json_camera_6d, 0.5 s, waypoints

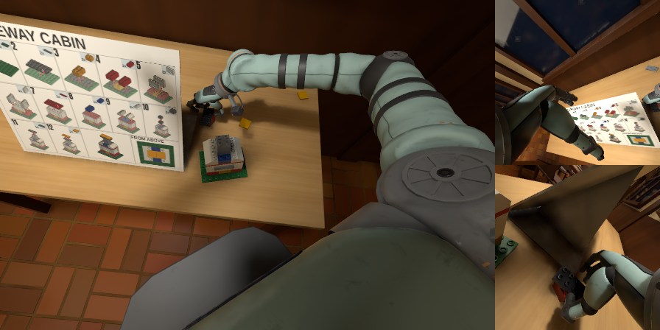R -122 -151 644, -11 41 91, -98 -19 -3, 28, tips 13 11 91, 13 68 91, 5 36 62. L -194 -196 165, -11 41 91, 49 82 -31, 81, tips 13 10 103, 18 -89 104, 3 -90 105. Base. Head -30 55. Camera 1269, 11 -41 -91
{"right": {"position": [-0.122, -0.151, 0.644], "rotation": [-0.161, 0.891, -0.424, -0.981, -0.191, -0.030], "gripper": 0.028, "thumb": [0.013, 0.011, 0.091], "index": [0.013, 0.068, 0.091], "middle": [0.005, 0.036, 0.062]}, "left": {"position": [-0.194, -0.196, 0.165], "rotation": [0.865, -0.410, 0.288, 0.490, 0.816, -0.308], "gripper": 0.081, "thumb": [0.013, 0.010, 0.103], "index": [0.018, -0.089, 0.104], "middle": [0.003, -0.090, 0.105]}, "base": [0.000, 0.000, 0.000], "head": [-0.524, 0.960]}

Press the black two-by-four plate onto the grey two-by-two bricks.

{"right": {"position": [-0.119, -0.161, 0.627], "rotation": [-0.160, 0.891, -0.424, -0.981, -0.191, -0.029], "gripper": 0.029, "thumb": [0.012, 0.011, 0.091], "index": [0.013, 0.068, 0.091], "middle": [0.005, 0.037, 0.062]}, "left": {"position": [-0.194, -0.196, 0.165], "rotation": [0.866, -0.410, 0.287, 0.489, 0.815, -0.310], "gripper": 0.081, "thumb": [0.013, 0.010, 0.103], "index": [0.018, -0.089, 0.104], "middle": [0.003, -0.090, 0.105]}, "base": [0.000, 0.001, -0.001], "head": [-0.522, 0.959]}
